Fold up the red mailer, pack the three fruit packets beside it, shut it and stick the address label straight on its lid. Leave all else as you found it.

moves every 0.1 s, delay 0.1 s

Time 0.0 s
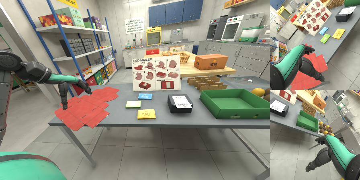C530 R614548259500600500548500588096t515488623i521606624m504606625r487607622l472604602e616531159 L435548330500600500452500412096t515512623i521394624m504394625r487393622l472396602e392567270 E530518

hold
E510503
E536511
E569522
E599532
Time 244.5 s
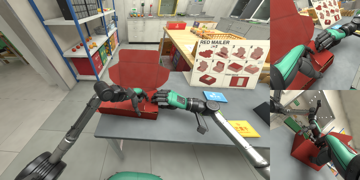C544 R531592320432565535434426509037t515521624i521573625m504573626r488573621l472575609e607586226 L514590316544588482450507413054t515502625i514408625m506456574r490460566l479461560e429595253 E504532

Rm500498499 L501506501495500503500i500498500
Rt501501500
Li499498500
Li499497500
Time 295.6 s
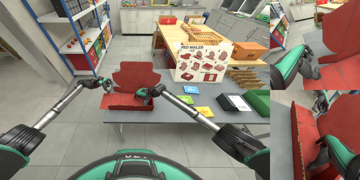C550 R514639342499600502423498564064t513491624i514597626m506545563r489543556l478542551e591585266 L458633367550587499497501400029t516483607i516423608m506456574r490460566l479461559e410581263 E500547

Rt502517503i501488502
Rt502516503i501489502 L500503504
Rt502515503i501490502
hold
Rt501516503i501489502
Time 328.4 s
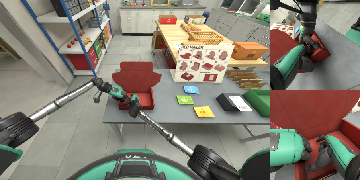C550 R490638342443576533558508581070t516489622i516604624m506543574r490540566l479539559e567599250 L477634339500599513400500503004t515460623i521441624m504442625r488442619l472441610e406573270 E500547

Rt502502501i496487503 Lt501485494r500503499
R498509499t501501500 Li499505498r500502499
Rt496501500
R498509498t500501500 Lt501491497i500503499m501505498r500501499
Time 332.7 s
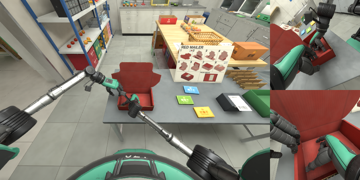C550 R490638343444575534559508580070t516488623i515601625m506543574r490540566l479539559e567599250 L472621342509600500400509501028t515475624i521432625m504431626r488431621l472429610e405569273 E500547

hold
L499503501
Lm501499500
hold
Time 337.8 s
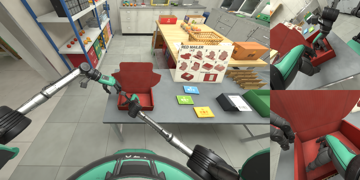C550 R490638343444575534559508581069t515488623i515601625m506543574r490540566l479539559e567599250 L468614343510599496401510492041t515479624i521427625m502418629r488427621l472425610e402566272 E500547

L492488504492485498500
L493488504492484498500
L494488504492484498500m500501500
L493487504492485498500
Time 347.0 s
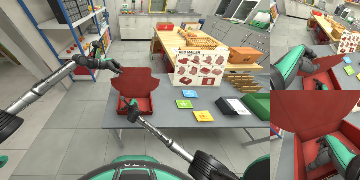C548 R488638342443575533558508581069t515488623i515601625m506543574r490540566l479539559e566600250 L483579364577563492497490400011t515468624i521442626m504442626r488439621l472439609e401562273 E500544

Lt500496500i500506500m500506500r500504500l500506500
Lt500496500r500505500
Lt500495500r500505500
Lt500494498i500505498m500502498r500507500l500505500
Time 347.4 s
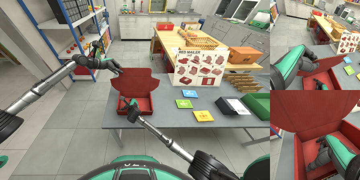C548 R488638342443575533558508581069t515488623i515601625m506543574r490540566l479539559e566600250 L483579364577563492497490400001t515464625i521448626m504448626r488444621l472446610e401562273 E500544

Lt501486495i499509497m500504498r500508500
Lt502479491i498513494m501507496r500506500
Lt503478491r501504498
Lt503477491i499513495m500507497r501505498
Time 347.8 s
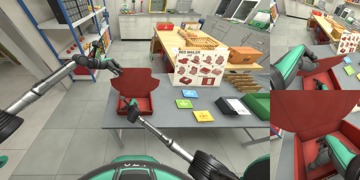C548 R488638342443575533558508581069t515488623i515601625m506543574r490540566l479539559e566600250 L483579364577563492497491400000t515463624i521450626m504449625r487449623l472451610e401562273 E500544

hold
Lr501504498
Lr501505498
hold
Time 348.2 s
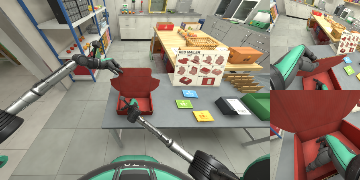C548 R488638342443575533558508581069t515488623i515601625m506543574r490540566l479539559e566600250 L483579364577563492497491400000t515463624i520450625m503450625r487450622l472451610e401562273 E500544

hold
L499501499507499500500e493499493
L499501496514499500500
L499502494517500500500
L499502494518500500500
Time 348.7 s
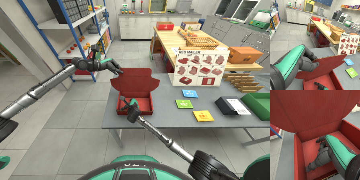C548 R488638342443575533558508581069t515488623i515601625m506543574r490540566l479539559e566600250 L483579363577563499498501400000t515463624i520450625m503450625r487451622l472451610e398562270 E500544

L500503494518500500500t501477490m501505497r501504498
L500503494518500500500
L500504494518500500500
L500504495518500500500t500479491i499516493m501504498
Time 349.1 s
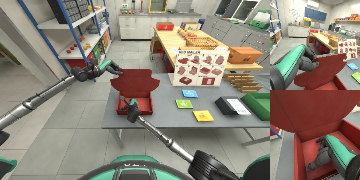C548 R488638342443575533558508581069t515488623i515601625m506543574r490540566l479539559e566600250 L483579361577562515498527404000t516462624i520449626m503451625r487453621l472451610e395565263 E500544

L500505495518500499500
L500505495518500499500
L502505495518500500500t496478491i494514494r500499500
L502506495519500500500i493515494m500501500r500501500
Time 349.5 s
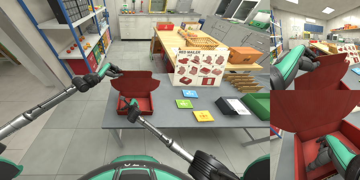C548 R489638342443575533558508581069t515488623i515601625m506543574r490540566l479539559e567600250 L483579358577554533498554416000t520462624i527448626m504452624r488455620l472451610e394569256 E500544

L502507496519500500500
L502508496518500500500
L502509497518500500500
L502510497518500500500t494478491i492517493m500502499
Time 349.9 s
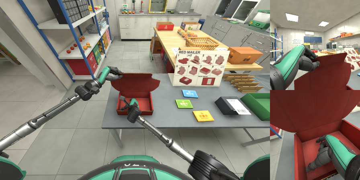C548 R489638342443575533558508581069t515488623i515601625m506543574r490540566l479539559e567600250 L483580356577544546498574433000t520462624i528448626m504452625r488455621l472451610e396574252 E500544

L502510497518500500500
L502511497518500500500
L500512498518500500500t497481492m501505498r501504498
L500513499517500500500
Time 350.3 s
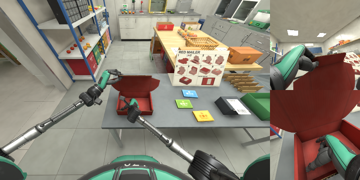C547 R488638342443575533558508581069t515488623i516601625m506543574r490540566l479539559e566600250 L483582355577530556498589455000t516460624i516447626m504450626r487453622l472451610e398577251 E500544

L500514500517500500500
L500514501517500499500
L500514501517500499500t497482492i503518493m500505497
Ri495490501 L500513500517500500500
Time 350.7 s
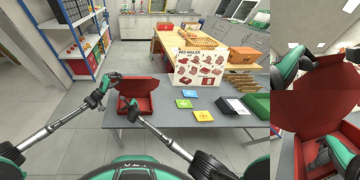C547 R488638342443575533558508581069t515488623i516601625m506543574r490540566l479539559e566600250 L483584354578514561498598480000t516460624i517448626m504450626r487453622l472451610e403581253 E500544

L500513500517500500500
L500513501517500500500
L500513502516500500500t496482492r502506497
L500513503515500500500
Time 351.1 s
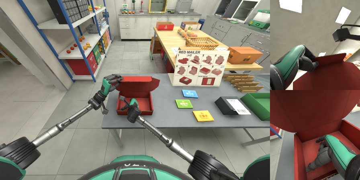C548 R488638342443575533558508581069t515488623i515601625m506543574r490540566l479539559e566600250 L483587353578497563498600506000t516460624i518448626m504449626r487452622l472451610e410584257 E500544

L500512504514500500500
L500512504514500500500
L500512504514500500500
L500512505514500500500
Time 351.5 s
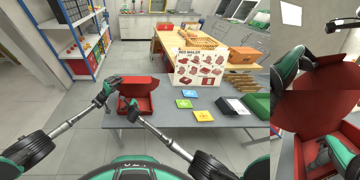C548 R488638342443575533558508581069t515488623i515601625m506543574r490540566l479539559e566600250 L483590353578483561498596529000t515460624i518448626m503449626r488451622l472451610e418586263 E500544

L500513505514500500500t496483493r501508495
L500512504512500500500
L499506502501500501500
L499501500490500501500
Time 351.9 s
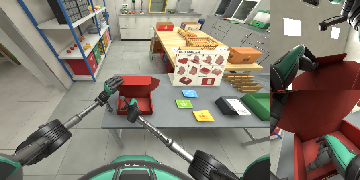C548 R488638342443575533558508581069t515488623i515601625m506543574r490540566l479539559e566600250 L483592354577471557499589547000t514461624i518448626m503449626r486451622l472451610e429585272 E500544

L499498499484500500500
L499498499483500500500
L499498500483500500500
L499498500482500500500
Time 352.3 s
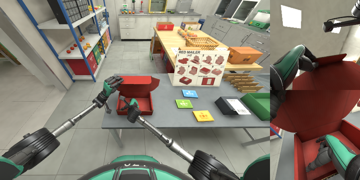C548 R488638342443575533558508581069t515488623i515601625m506543574r490540566l479539559e566600250 L483590354578484561498596528000t514461624i518449626m503449626r486451622l472451610e421587265 E500544

L499498499482500500500t496482492r503510495
L499498499482500500500
L499497501482500500500
L499496503481499500500t496481492i502515494
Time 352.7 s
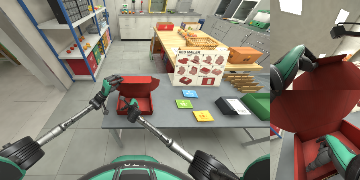C548 R488638342443575533558508581069t515488623i515601625m506543574r490540566l479539559e566600250 L483588353578499563498600504000t514462624i518450625m503449626r485451622l472451610e412586257 E500544

L499496503480499500500
L499496503480500500500
L499496503481500500500
L499497503482500500500m501505498r504511494e486489494
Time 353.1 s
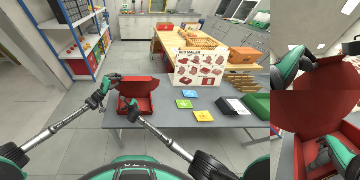C548 R488638342443575533558508581069t515488623i515601625m506543574r490540566l479539559e566600250 L483585354578516561498597477000t513462624i517450625m504449626r485451622l472451610e405583252 E500544

L499499502488500500500
hold
hold
L499504502498499500500
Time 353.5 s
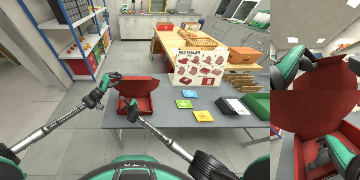C547 R488639342443575533558508581069t515488623i515601625m506543574r490540566l479539559e566600250 L484584354578523558498594465000t513462624i517450625m504450626r484452622l472451610e401580251 E500544

hold
hold
hold
L498503502496500499500t497486495i503511496m500503499r504507496
L498502502493500500500t499496499i501503499m500501500r501502499
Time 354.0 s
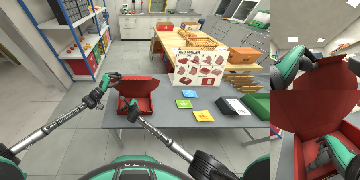C547 R488639342443575533558508581069t515488623i515601625m506543574r490540566l479539559e566600250 L483584354578524558498593465000t513462624i517450625m504450626r484452622l472451610e401580251 E500544

L497501502492499500500t500501500i499499500m500499500r500499500l500499500
L496499501491499500500t500501500m500499500r499499500l500498500
L488495496492500500500t500501499i499498500m500498499r500499499l500497500
L479490490492500500500t500502499i499498500m500498499r500499499l500497500
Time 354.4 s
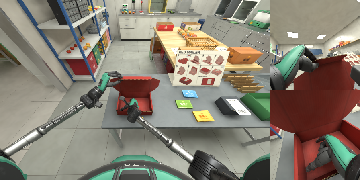C548 R488639342443575533558508581069t515488623i515601625m506543574r490540566l479539559e566600250 L483584353577529556498590456002t514465625i517448626m504448627r484449623l473450609e399578249 E500544

L476488487492500500500t500506500i499491500m500491500r500492500l499492500
L478488488493500499500t501511500i501487500m500490500r500488500l499484500
L487493494t501515500i501485500m500486500r501484500l500484500
L496498499499500500500t501511500i503487500m500491499r502486500l500485500
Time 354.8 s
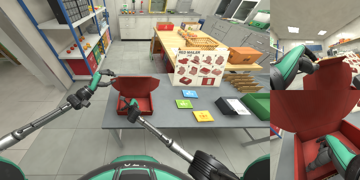C547 R489639342443575533558508581069t515488623i515601625m506543574r490540566l479539559e567600250 L474579348578535552498584446015t514470624i516441625m504441626r484442622l472441610e390570243 E500544

Lt501505501m500491500r502489500l501490500
Lt500500501i503496500m500494500r502494500
Lt500498500m500496500
hold
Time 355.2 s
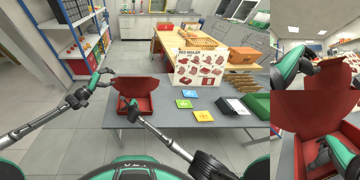C548 R488638342443575533558508581069t515488623i515601625m506543574r490540566l479539559e566600250 L473579347578536552498584446037t515480625i520428625m504428626r487427622l473425610e389569242 E500544

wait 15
Ri496490502
hold
hold
hold
hold
hold
Ri496491501
hold
hold
hold
hold
hold
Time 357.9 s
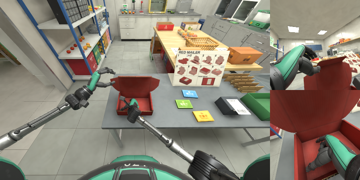C548 R488639342443575533558508581069t515488623i515601625m506543574r490540566l479539559e566600250 L473579347578536552498584446036t515479624i521428625m504427625r487427622l473425610e389569242 E500544

Ri496490501
hold
hold
Ri496490502
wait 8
Ri496491501
hold
hold
hold
Ri496490501
hold
L499500501
R505498501i496490502 L492500497
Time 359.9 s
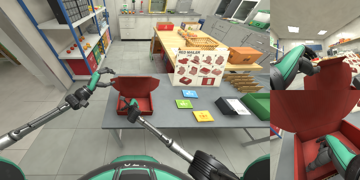C548 R488639342443575533558508581069t515488623i515601625m506543574r490540566l479539559e566600250 L473579347578536552498584446036t515479624i521428625m504427625r487427622l473425610e389569242 E500544

R512479505 L480501490
R517468505496496498500 L475502486496498502500
R519468499497490493500i502508499e524492513 L477503487492496505500
R520475494497487489500i502513497e528490514 L481504489489494507500
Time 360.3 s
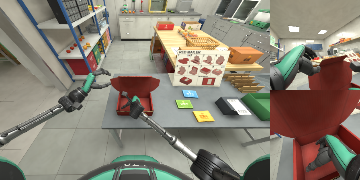C548 R492633342443576531557510581065t515488623i512592627m506543574r490540566l479539559e570599251 L467579344577536552498583445036t515479624i521428625m504427625r487427622l473425610e385563237 E500544

R521478494497486488500i503512497 L482505490488494507500
R520478494497486488500 L482506490487494507500
R520478493498486488500 L482506491487494508500
R520479493498486488500t501500500 L482505490488494508500
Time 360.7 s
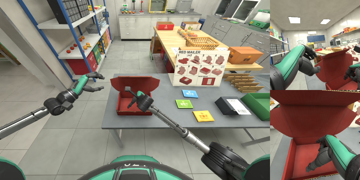C548 R502622339453587516540505591069t515488623i515601625m506543574r490540566l479539559e581595256 L457582339567554551496571430036t515479624i521428625m504427625r487427622l473425610e381556228 E500544

R520479493497486487500 L481505490488494508500e513523470
R520478494497486487500 L480506490488493508500e517527473
R520478494498486488500 L480506491488493508500e514520480
R520479494498486488500 L480507492487493508500e509512487
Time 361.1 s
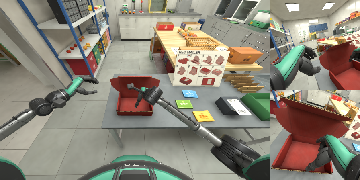C548 R509614336465594506524502597069t515488623i515602625m506543574r490540566l479539559e589589261 L450585335557568545495558419036t515479624i521428625m504427625r487427622l473425610e386563217 E500544

R519479493497486488500 L481506492487494508500
R526485494498489489500 L477507492487495508500
R538493495499495492500 L471509494486496508500
R546498496499499494500 L468510494486497509500
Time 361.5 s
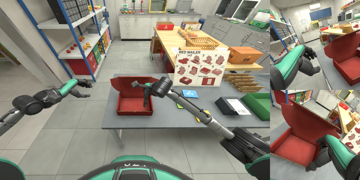C548 R521605333484599498503503600069t515488623i515602625m506543574r490540566l479539559e597582265 L439588330543583535498539408036t515479624i521428625m504427625r487427622l473425610e387565212 E500544

R548500496499500494500e534480483 L467509494486497509500
R549500497500500494500 L467509494485497509500
R549500497500500494500 L466510495485498509500
R549501497499500494500 L466511495485498509500
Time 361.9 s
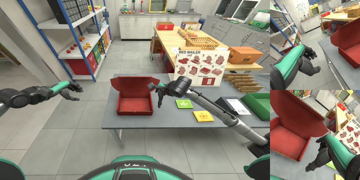C548 R541604332493600498502502600069t515488623i515602625m506543574r490540566l479539559e611574257 L425593327531593518499519402036t515479624i521428625m504427625r487427622l473425610e383558214 E500544

R548501497499500494500 L467511495485497509500
R536500498500500495500 L476507497489498507500
R517500499 L489503499
hold
